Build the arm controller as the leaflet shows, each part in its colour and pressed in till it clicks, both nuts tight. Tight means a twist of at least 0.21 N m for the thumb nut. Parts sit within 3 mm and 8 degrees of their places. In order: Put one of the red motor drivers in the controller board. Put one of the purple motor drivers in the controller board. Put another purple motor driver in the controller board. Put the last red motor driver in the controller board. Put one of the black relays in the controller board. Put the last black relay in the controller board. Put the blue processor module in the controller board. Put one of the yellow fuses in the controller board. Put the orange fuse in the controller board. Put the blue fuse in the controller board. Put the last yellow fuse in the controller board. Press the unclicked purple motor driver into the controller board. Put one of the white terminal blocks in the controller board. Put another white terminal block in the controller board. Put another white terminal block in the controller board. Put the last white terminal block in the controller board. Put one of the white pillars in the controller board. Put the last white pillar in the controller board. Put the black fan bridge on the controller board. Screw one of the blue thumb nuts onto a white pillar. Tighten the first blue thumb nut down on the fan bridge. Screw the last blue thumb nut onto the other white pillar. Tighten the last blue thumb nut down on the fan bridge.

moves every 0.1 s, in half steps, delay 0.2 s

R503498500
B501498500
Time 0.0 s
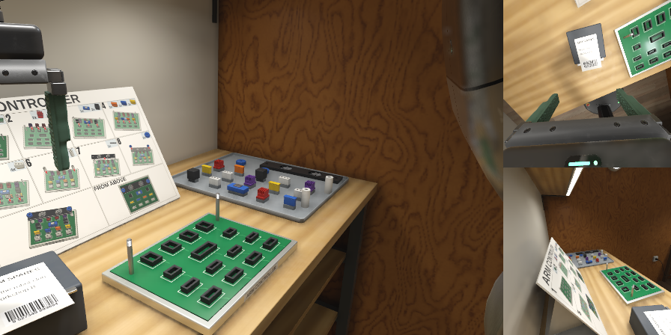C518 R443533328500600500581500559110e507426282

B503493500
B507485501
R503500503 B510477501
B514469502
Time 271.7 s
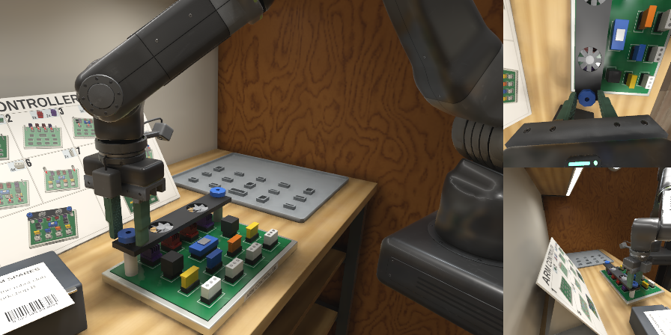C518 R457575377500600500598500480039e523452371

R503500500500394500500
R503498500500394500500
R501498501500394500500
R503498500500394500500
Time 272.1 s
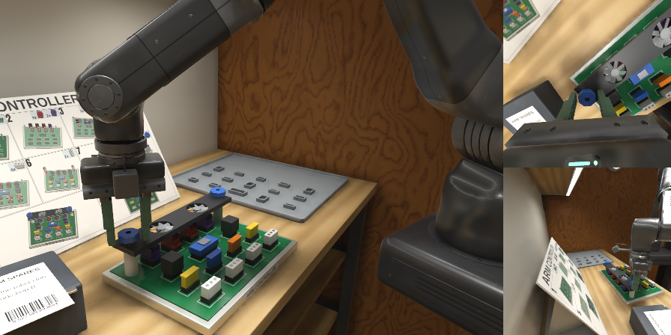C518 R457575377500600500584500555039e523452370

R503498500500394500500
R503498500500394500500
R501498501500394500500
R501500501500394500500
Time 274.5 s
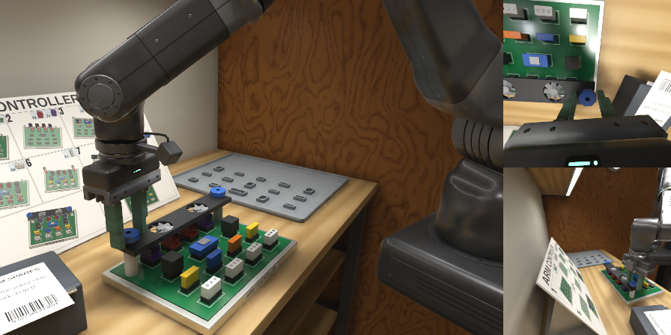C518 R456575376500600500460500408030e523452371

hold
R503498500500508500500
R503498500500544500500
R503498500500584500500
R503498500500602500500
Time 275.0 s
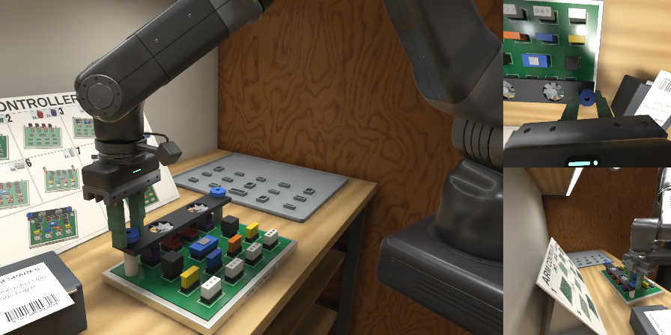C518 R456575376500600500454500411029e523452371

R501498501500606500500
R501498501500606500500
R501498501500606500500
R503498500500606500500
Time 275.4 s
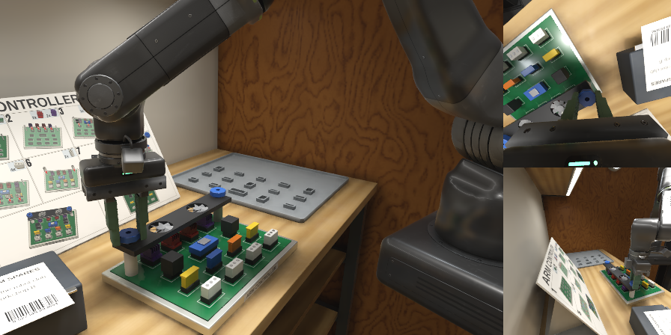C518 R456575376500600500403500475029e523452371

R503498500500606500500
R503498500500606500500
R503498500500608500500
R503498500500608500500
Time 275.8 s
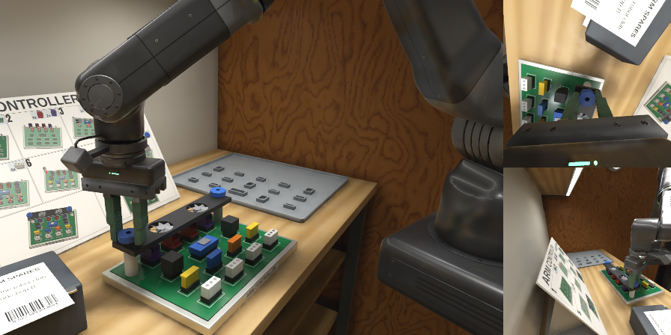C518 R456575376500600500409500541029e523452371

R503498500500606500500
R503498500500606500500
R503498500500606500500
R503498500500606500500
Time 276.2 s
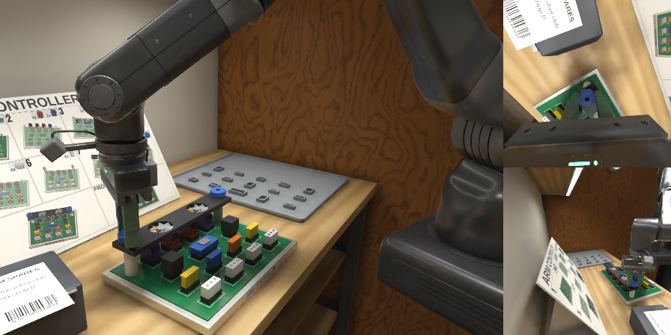C518 R456575376500600500465500594029e523452370

R503498500500606500500
R503498500500606500500
R503498500500606500500
R503498500500606500500
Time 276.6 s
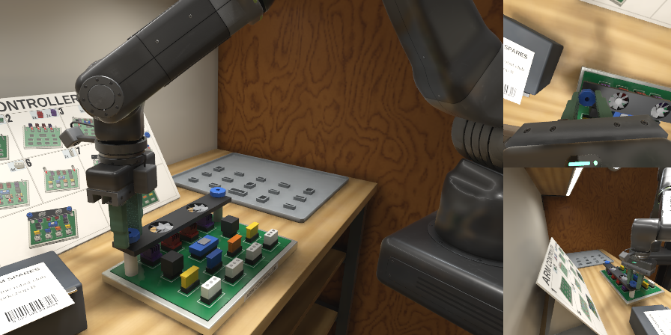C518 R456575376500600500550500587029e523452370

R503498500500608500500
R503498500500608500500
R503498500500606500500
R503498500500606500500
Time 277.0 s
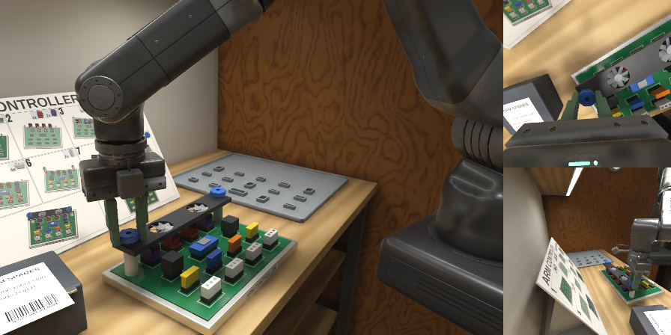C518 R456576376500600500594500535029e523452370

R503498500500606500500
R503498500500606500500
R503498500500606500500
R503498500500606500500
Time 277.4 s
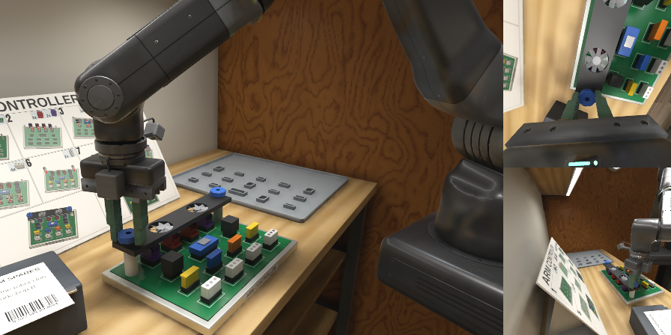C518 R456576376500600500591500459029e523453370

R503498500500600500500
R503498500500564500500
R503498500500524500500
hold
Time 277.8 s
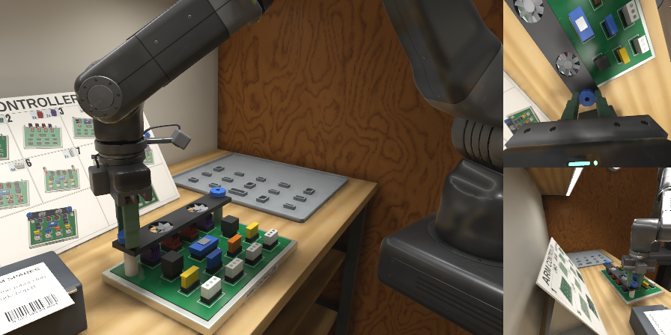C518 R456576376501600500540500408029e523453371

hold
R503498500500500500510
hold
hold
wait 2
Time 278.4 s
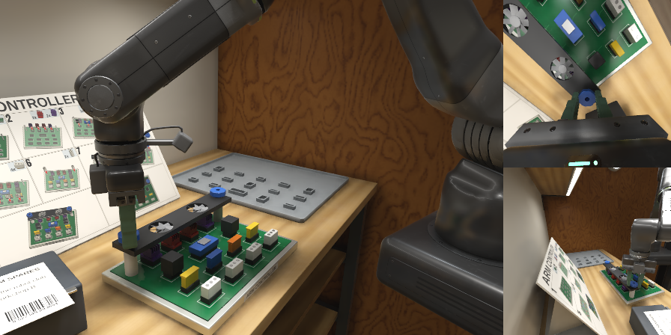C518 R457576376501600500536500407040e523453370

R501498501
R501498501500492500500
R501498501500456500500
R503498500500418500500
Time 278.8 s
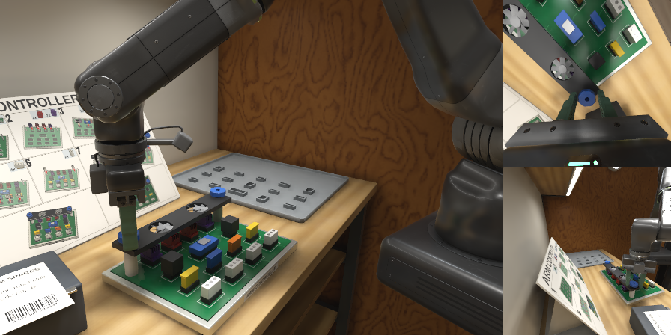C518 R457575377501600500538500408039e523453371

R503498500499398501500
R503498500499394501500
R501498501500394500500
R500498500501394501500
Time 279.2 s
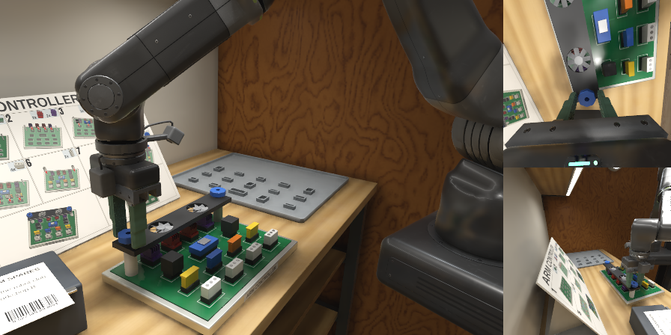C518 R457575377500600500588500452039e523452371

R501500499500394500500
R503498500500392500500
R501498501500392500500
R501498501500394500500
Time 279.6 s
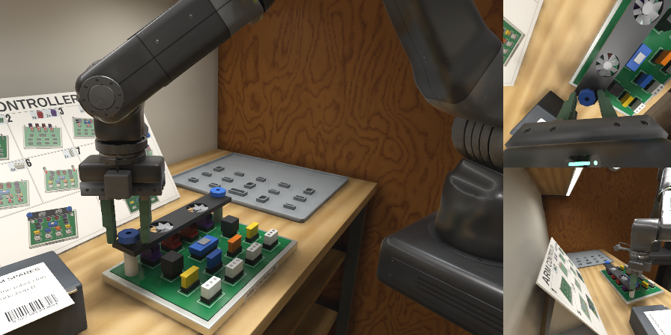C518 R457576376500600500596500528039e523452370

R503500500500394500500
R503498500500394500500
R503498500500394500500
R501498501500394500500
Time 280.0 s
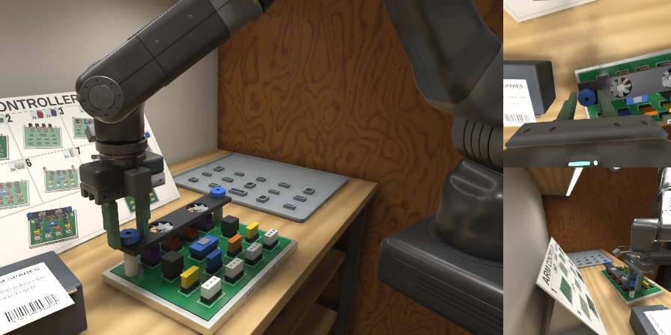C518 R457576377500600500548500588039e523452371

R501498501500394500500
R503498500500394500500
R503498500500394500500
R501498499500394500500
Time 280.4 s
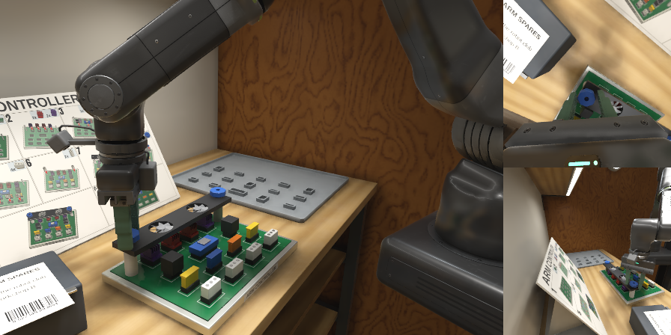C518 R457575377500600500472500596039e523452371

R500498500500394500500
R503500500501394501500
R503500500500394503500
R503498500500392500500
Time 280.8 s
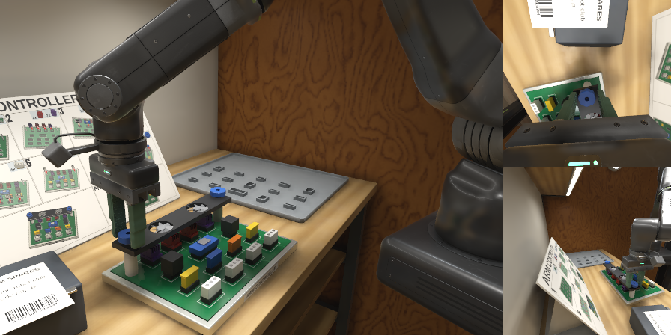C518 R456576377500600500412500548039e523452371

R501498501500392500500
R501498501500394500500
R503498500500394500500
R503498500500394500500
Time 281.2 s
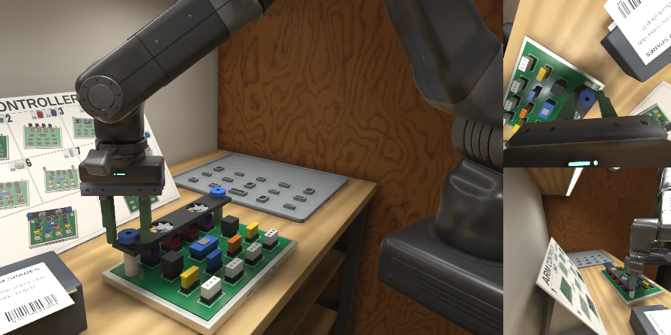C518 R457576377500600500404500472039e523452371

R503498500500394500500
R501498501500402500500
R501498501500438500500
R503498500500476500500
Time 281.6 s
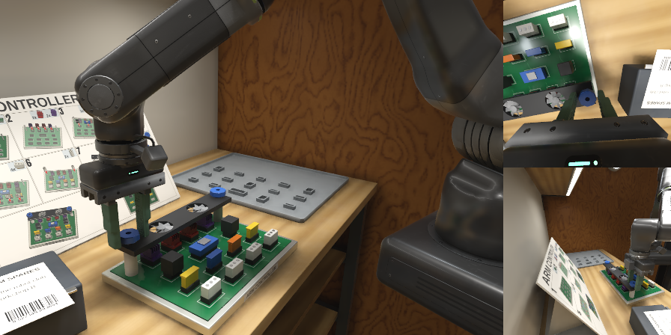C518 R457575377501600500450500413039e523453371

hold
R503498500499500501461
hold
hold
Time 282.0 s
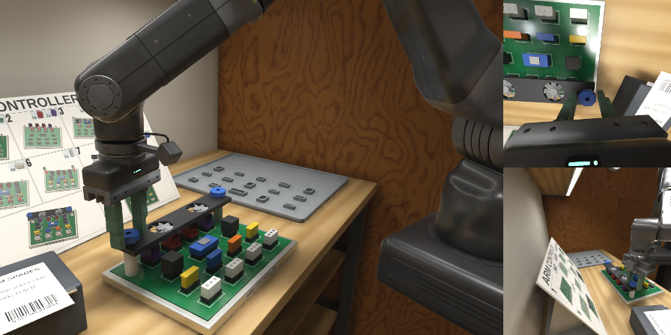C518 R457575376500600500460500408039e523452371

hold
hold
hold
R501500501500508500500
R501500501500544500500
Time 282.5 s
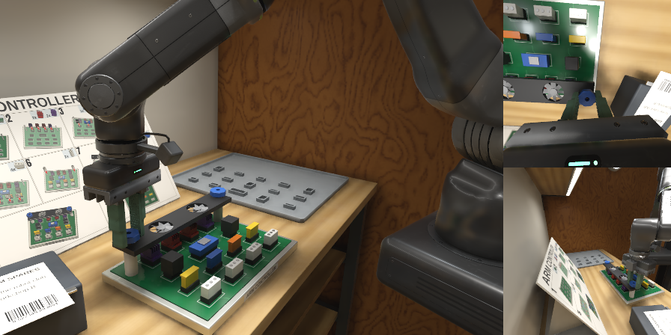C518 R457575376500600499460500408029e523452371

R501500501500582500500
R501500501500602500500
R501500501500606500500
R501500501500606500500
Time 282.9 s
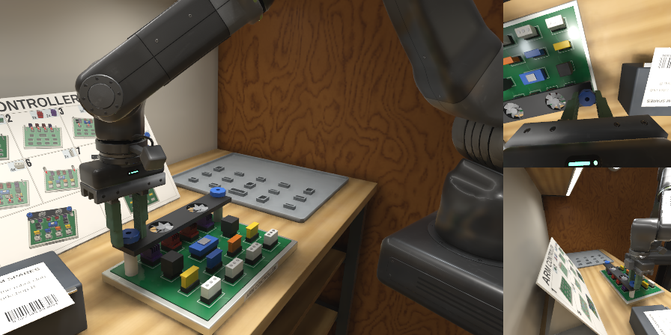C518 R457575376500600499421500439029e523452371

R501500501500606500500
R501500501500608500500
R501500501500608500500
R504500501500606500500
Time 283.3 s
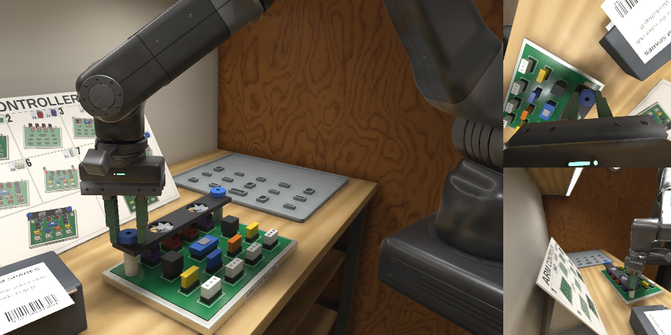C518 R456575376500600500401500513029e523452371

R504500501500606500500
R504500501499606499500
R504500501499606499500
R504500501500608500500
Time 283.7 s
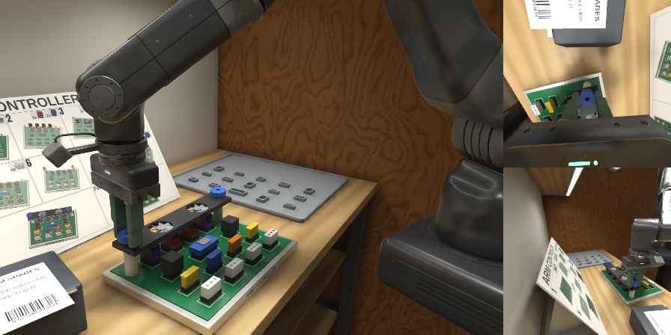C518 R456575376500600500447500585029e523452371

R504500501500608500500
R504500501500606500500
R504500501500606500500
R503500500500606500500
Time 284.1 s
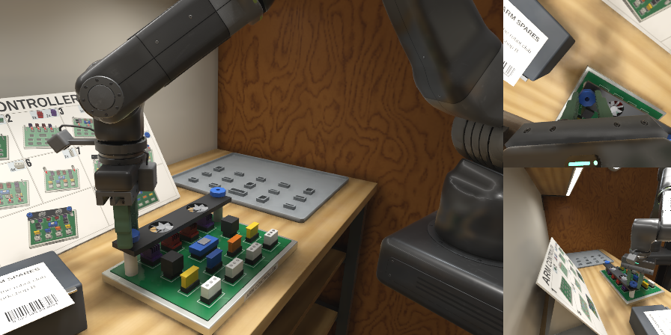C518 R456576377500600500513500599029e523452370

R503500500499606501500
R503500500499608501500
R503500500499608501500
R503500500499606501500
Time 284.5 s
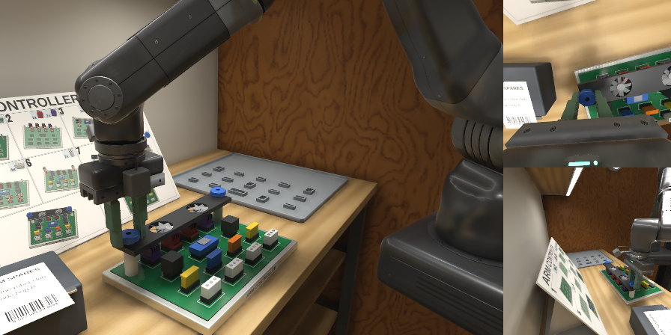C518 R456576377500600500580500561029e523453370

R503500500499606501500
R503500500499606501500
R503500500499606501500
R503500500499608501500
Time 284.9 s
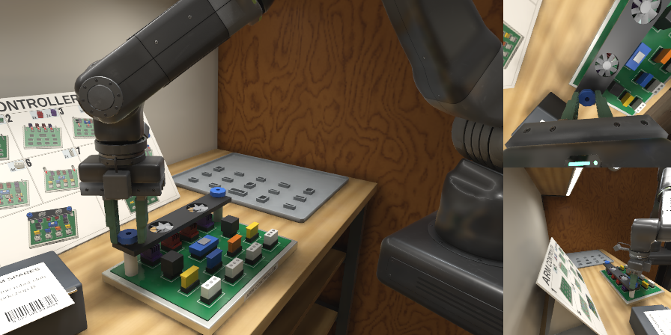C518 R456576377500600500599500487029e523453371

R503500500500608500500
R503500500500606500500
R501500499500598500500
R501500499500564500500
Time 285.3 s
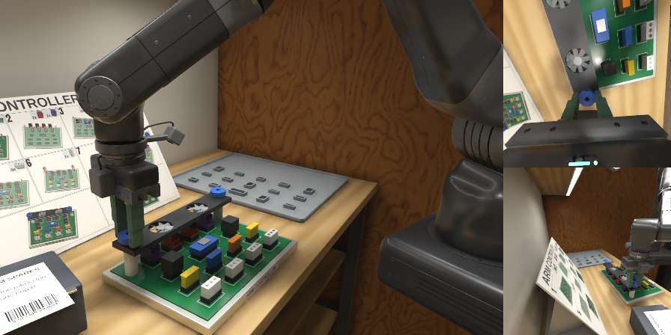C518 R457576377501600500561500420029e523453371

hold
hold
hold
R503500500500500500510
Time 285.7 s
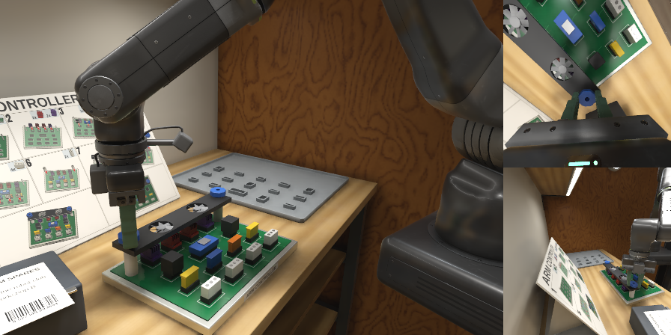C518 R457576377501600500536500407029e523453371

hold
hold
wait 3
R500496500501476501500
R500498500500434503500
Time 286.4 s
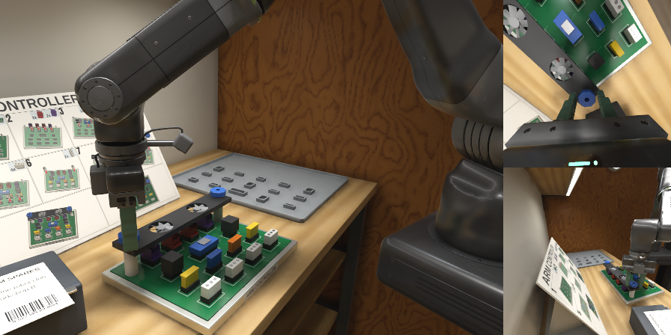C518 R457576376501600500536500407039e523453371

R503498500500404500500
R501498501500394500500
R501498501500394500500
R503498500500394500500
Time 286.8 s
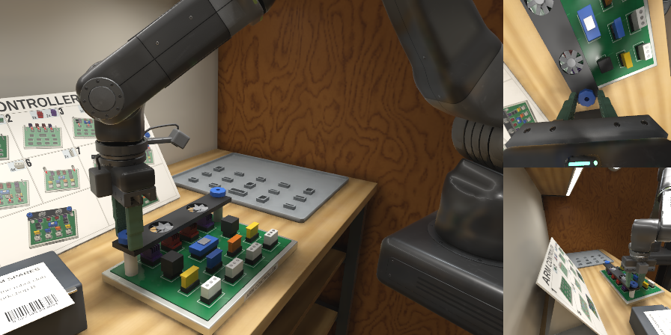C518 R457576376500600500577500436039e523453370

R503498500500394500500
R503498500500394500500
R501500501500394500500
R501498501500394500500
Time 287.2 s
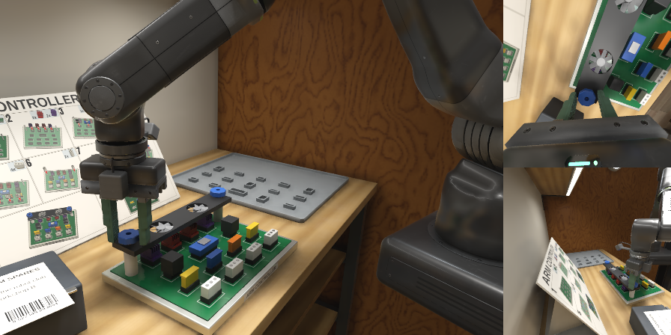C518 R457576376500600500600500509039e523452370

R503498500500394500500
R503498500500394500500
R501500499500392500500
R500500500500392500500
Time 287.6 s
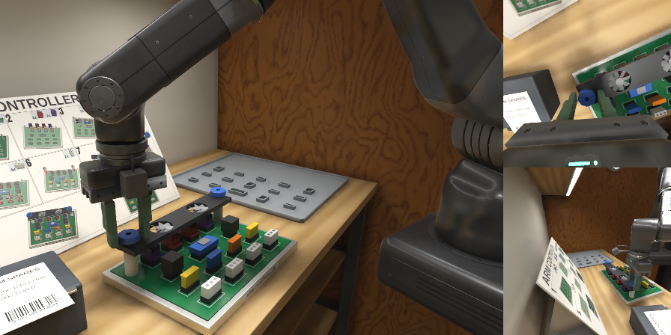C518 R457576377500600500564500576039e523452371

R501498501500394500500
R503498500500394500500
R503498500500394500500
R503498500501394501500
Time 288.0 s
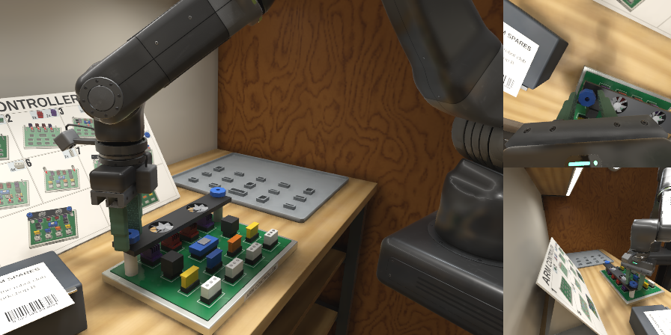C518 R456576377500600500491500600039e523453371

R501498501501394501500
R503498500500394500500
R503498500500394500500
R501498501500394500500
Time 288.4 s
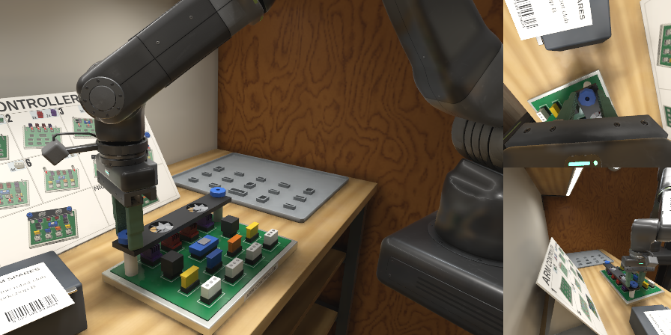C518 R457576377500600500423500564039e523452371

R501498501500394500500
R503500500500394500500
R503498500500394500500
R501498499500392500500
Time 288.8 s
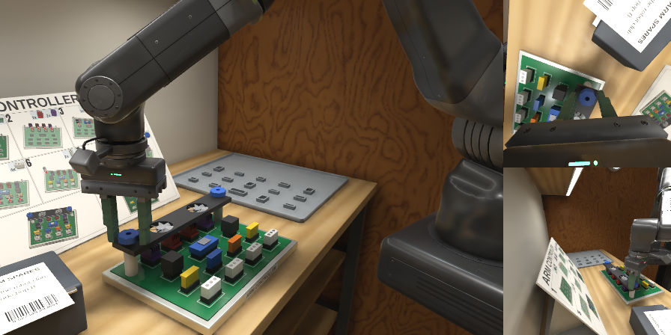C518 R457576377500600500402500482039e523453371

R500498500500392500500
R501498501500394500500
R503498500499418501500
R503498500499460501500
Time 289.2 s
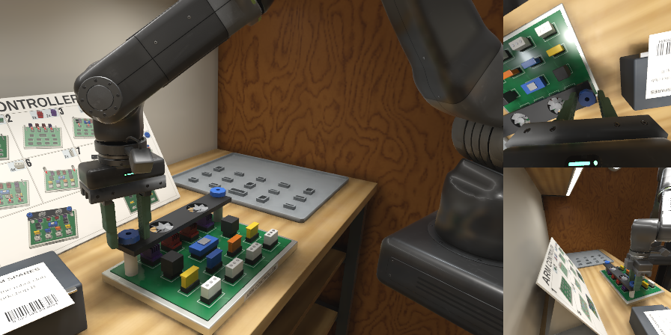C518 R456576376501600500436501423039e523453371

hold
hold
R503498500500500500461
hold
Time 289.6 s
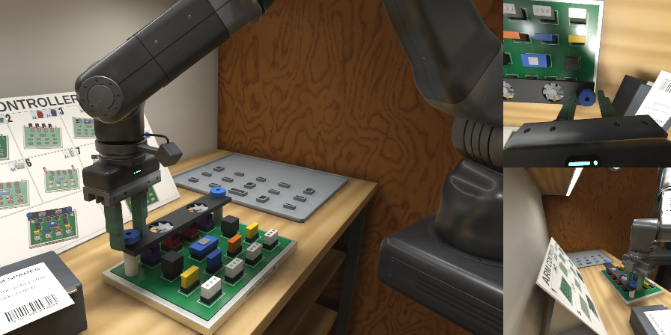C518 R457576376501600500460500409039e523453371

hold
hold
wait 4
R501500501501524501500
R501500501501564501500
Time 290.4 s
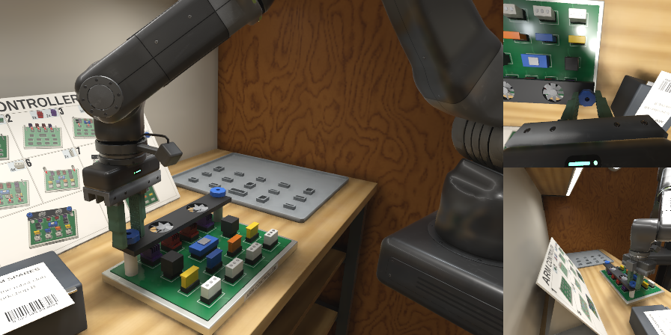C518 R457576376501600500459500409029e523453371

R501500501500594500500
R501500501500606500500
R501500501500608500500
R501500501500606500500
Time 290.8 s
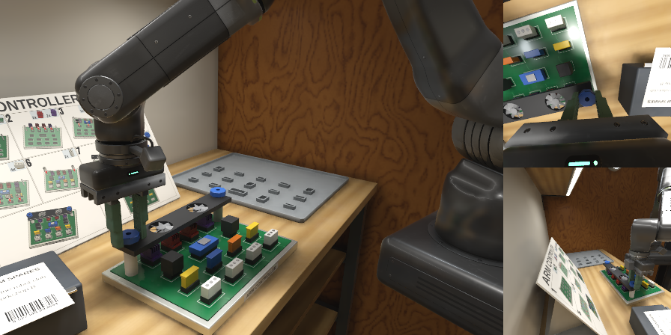C518 R457576376500600499421500439029e523453371

R501500501500606500500
R501500501500606500500
R503500503500606500500
R504500501500606500500
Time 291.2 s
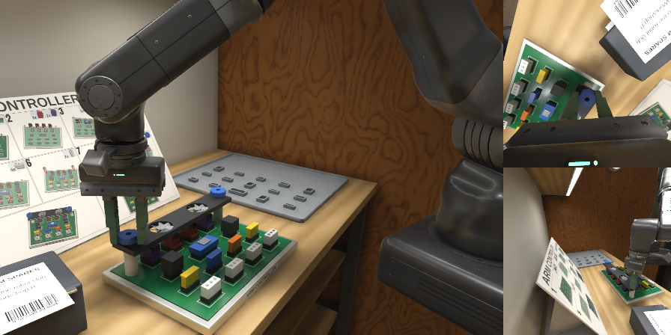C518 R456576376500600500401500513029e523453371

R504500501500608500500
R504500501500608500500
R504500501500606500500
R504500501500606500500
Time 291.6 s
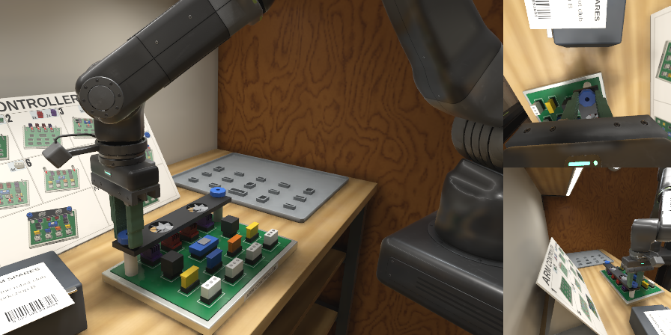C518 R456576376500600500440500580029e523452371

R504500501500606500500
R504500501500606500500
R504500501500608500500
R504500501500608500500
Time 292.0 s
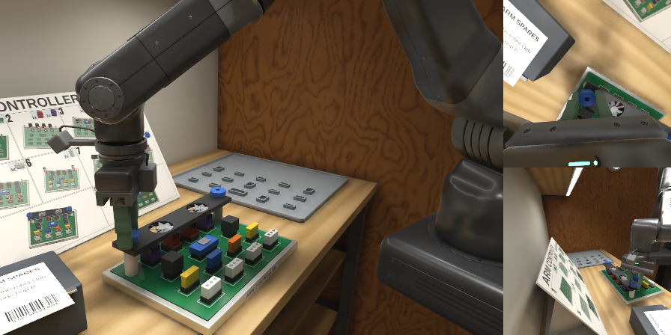C518 R456576377500600500513500599029e523453371

R504500498500606500500
R504500498500606500500
R504500498500606500500
R503500500500606500500
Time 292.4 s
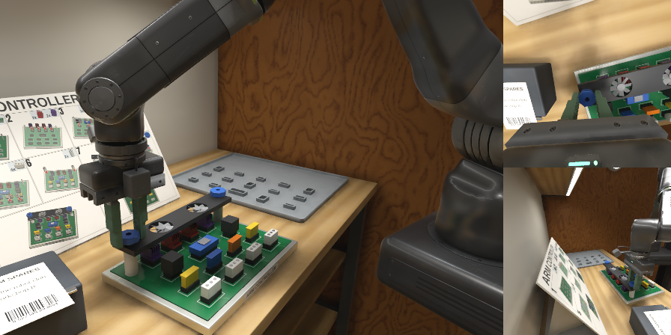C518 R456576377500600501585500552029e523453370

R503500500500606500500
R503500500499608501500
R503500500499608501500
R503500500499606501500
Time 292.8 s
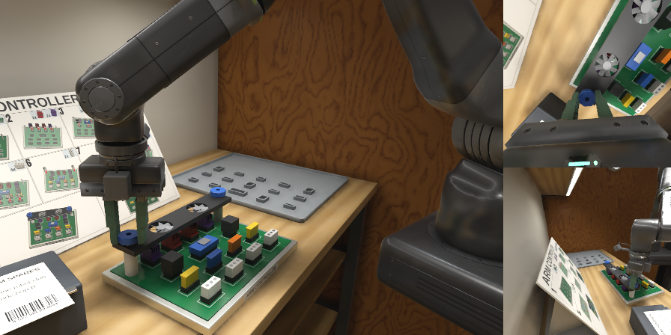C518 R456576377500600501599500487029e523453370

R501500499499606501500
R501500499499606501500
R501500499499584501500
R501500499499542501500
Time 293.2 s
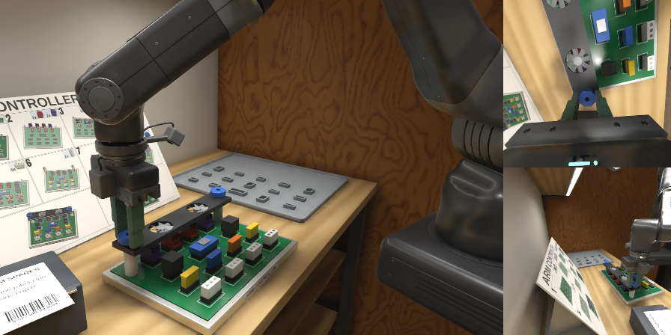C518 R457576377501600500560500420029e523453370

hold
hold
R501500499499500501510
hold
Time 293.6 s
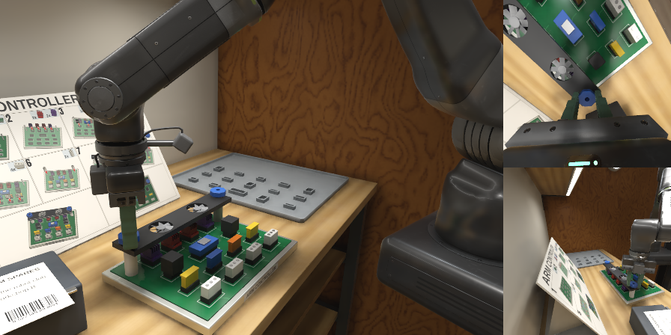C518 R457576377501600500535500406029e523453370

hold
hold
R501498501
R501496501500498500500
R501498501500492500500
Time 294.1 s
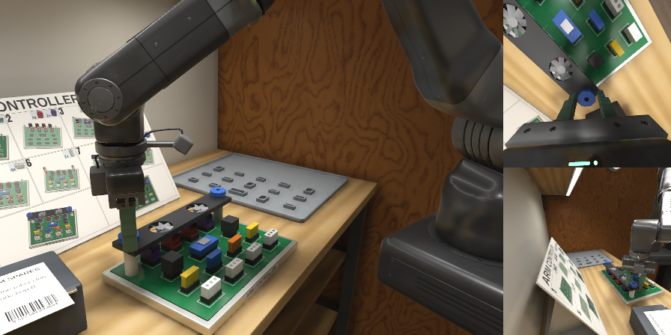C518 R457576376500600500535500406039e523453371

R503498500500456500500
R503498500500416500500
R503498500501398501500
R501498501500394500500
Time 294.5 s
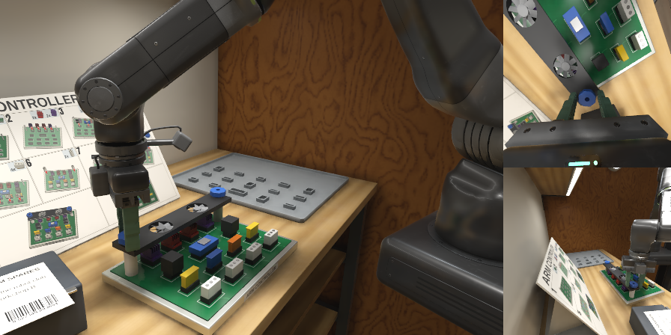C518 R457576377501600500563500422039e523453371

R501498501500394500500
R500500500500394500500
R501498499500394500500
R503498500500394500500
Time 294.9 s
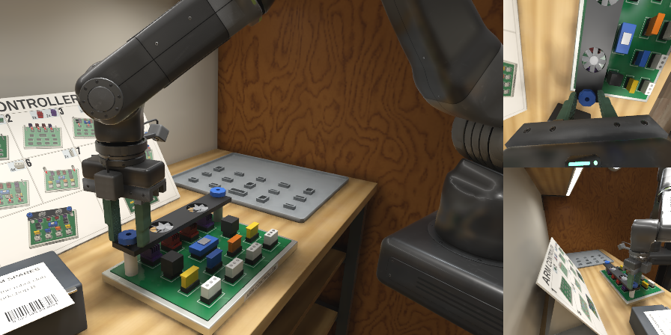C518 R456576377500600500599500489039e523453370

R503498500500394500500
R503498500500392500500
R503498500500392500500
R503498500500394500500
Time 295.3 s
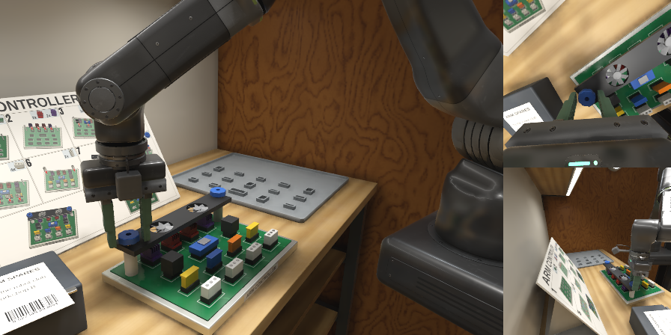C518 R457576376500600500571500570039e523453370

R501500501500394500500
R501500501500394500500
R503498500500394500500
R503498500500394500500
